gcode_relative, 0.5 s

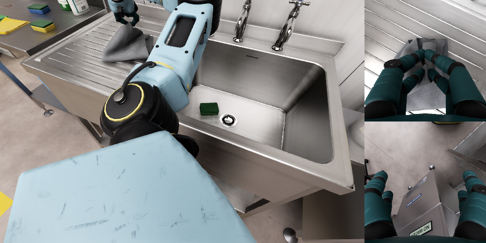R 418 -242 1033, 0 0 -100, 0 100 0, 112, tips 19 -66 131, 19 66 131, -19 66 131, -19 -66 131. L 124 823 1019, 18 60 -78, 96 -29 0, 0, tips 19 5 132, 19 -6 133, -19 -7 133, -19 11 133. Camera 77 71 1298, 20 56 -80, 94 -34 0

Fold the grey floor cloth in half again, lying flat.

T2 G91 G1 X10.9 Y-17.3 Z-9.8 A-1.7 B0.1 C0.1 S0.0
